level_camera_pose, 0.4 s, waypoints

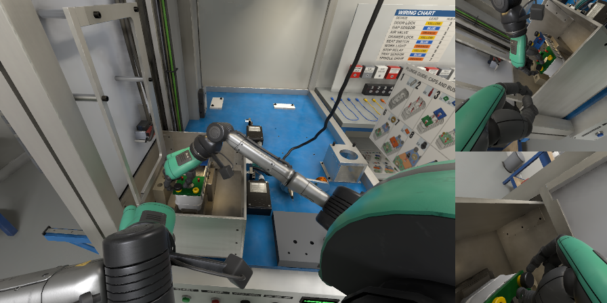R -140 458 439, -20 95 24, -90 -8 -42, 15, tips 17 26 125, 16 66 126, 7 45 63, -10 41 56, -22 42 51. L -128 364 199, -35 93 7, 4 9 -100, 0, tips 33 -78 95, 29 -110 121, 5 -40 64, -10 -37 59, -22 -38 54. Base. Head -36 36. Camera 1436, 1 60 80, 100 -1 0
R465614360480595524410492458015t500500500i500500500m500500500r500500500l500500500 L468591300465593507504509400000t500500500i500500500m500500500r500500500l500500500 B500500500 E500500

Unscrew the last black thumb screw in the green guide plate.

R465614360494599509412491546014t499500500i499501500m500498507r500499506l500498506 Li501501500r500500501
